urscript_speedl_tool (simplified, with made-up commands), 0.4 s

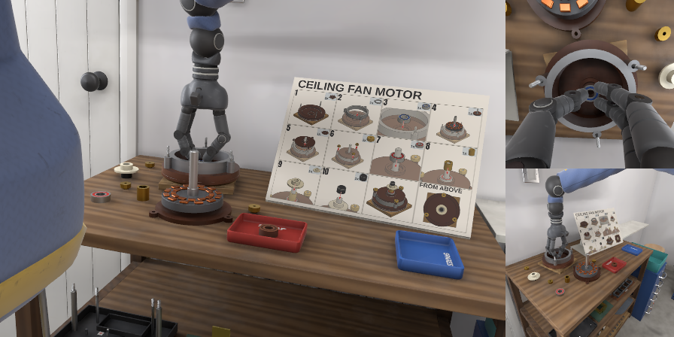R -102 278 1119, 0 100 0, -97 0 25, 9, tips 0 -14 177, 15 17 178, -15 19 178. Base. Camera 350, 2 26 96, 100 -7 0

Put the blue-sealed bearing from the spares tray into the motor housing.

speedl(in_tool([0.000, 0.000, 0.019, 0.00, 0.00, 0.00]), a=5)
rq_move(255)
set_thumb([0.000, 0.000, 0.000])
set_index([0.000, 0.000, 0.000])
set_middle([0.000, 0.000, 0.000])
set_base([0.000, 0.000, 0.000])
